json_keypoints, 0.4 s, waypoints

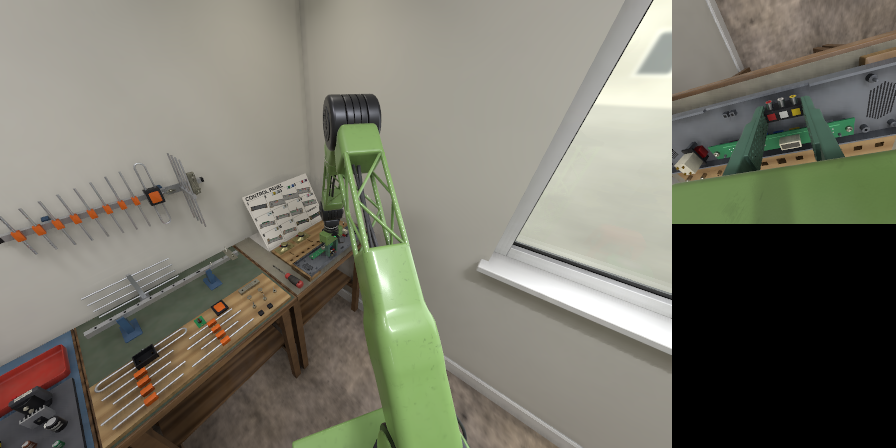R 827 -42 25, -1 0 -100, -55 84 0, 43. Base. Camera 25 170 761, 79 -23 -56, -28 -96 0
{"arm": {"points": [827.9, -41.8, 145.5, 844.0, -68.2, 25.4, 809.7, -15.7, 25.6]}, "base": [0.0, 0.0, 0.000]}

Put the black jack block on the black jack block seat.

{"arm": {"points": [827.5, -42.7, 142.2, 842.1, -64.3, 22.1, 813.1, -20.0, 22.2]}}
